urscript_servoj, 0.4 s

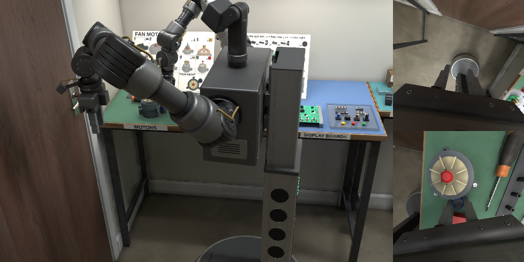R joints -46 135 22 124 -38 2 126, 455 -364 57, 16 9 -98, 49 -87 0, 24. L joints 150 35 -125 117 -74 44 -10, 428 280 302, 0 0 -100, 13 -99 0, 39. Torso joints 655. Base. Camera -179 1319 962, 24 -83 -51, -97 -25 -4
servoj([-0.8037, 2.3641, 0.3804, 2.1729, -0.6672, 0.0273, 2.1987]) # right
rq_move(200) # right
servoj([2.6198, 0.6144, -2.1761, 2.0346, -1.2829, 0.7642, -0.1727]) # left
rq_move(164) # left
set_torso([0.655])
set_base([0.000, 0.000, 0.0000])

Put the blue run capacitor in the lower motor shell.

servoj([-0.8320, 2.3650, 0.3818, 2.1667, -0.6543, 0.0058, 2.1943]) # right
rq_move(211) # right
servoj([2.6186, 0.6136, -2.1768, 2.0326, -1.2828, 0.7641, -0.1742]) # left
set_base([0.000, 0.000, -0.0001])
